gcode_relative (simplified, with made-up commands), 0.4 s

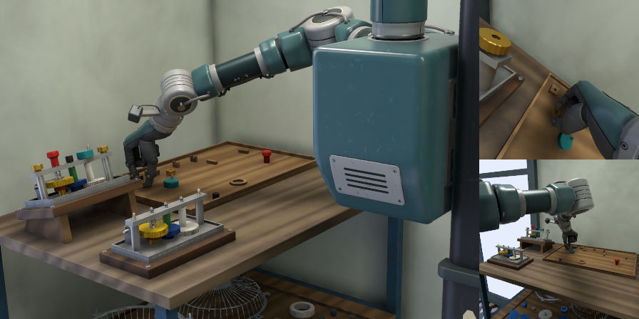R 722 -140 27, 0 0 -100, 100 -1 0, 7, tips 16 30 124, 16 62 125, 7 44 68, -10 40 61, -21 40 55. Camera -471 956 518, 62 -74 -27, -77 -64 -3

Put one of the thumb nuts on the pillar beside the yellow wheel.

G91 G1 X-5.8 Y2.1 Z32.5 A0.0 B0.0 C0.0 S0.0
M100 (middle) 0.1 0.1 -1.7
M100 (little) -0.3 0.8 -1.0
